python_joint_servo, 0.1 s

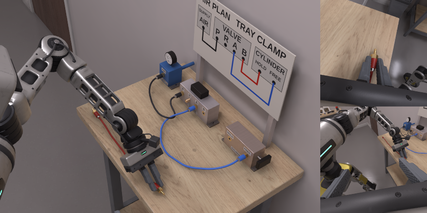R joints 59 33 -24 116 -58 89 -30, 313 -50 333, -31 84 -45, 93 37 5, 110. L joints 93 82 -120 117 -87 25 -23, 422 272 31, 45 -49 -74, -74 -68 -1, 14. Torso joints 413. Base. Camera 472 -478 1079, -4 72 -70, 100 5 0
right.servo_j([1.030, 0.568, -0.424, 2.022, -1.015, 1.549, -0.521])
right.gripper.move(0.110)
left.servo_j([1.627, 1.437, -2.102, 2.038, -1.512, 0.437, -0.395])
left.gripper.move(0.014)
torso.move(0.413)
base.move(0.000, 0.000, 0.000)

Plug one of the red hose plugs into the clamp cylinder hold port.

right.servo_j([1.031, 0.567, -0.425, 2.020, -1.016, 1.550, -0.522])
left.servo_j([1.669, 1.451, -2.062, 2.065, -1.767, 0.487, 0.018])
left.gripper.move(0.000)
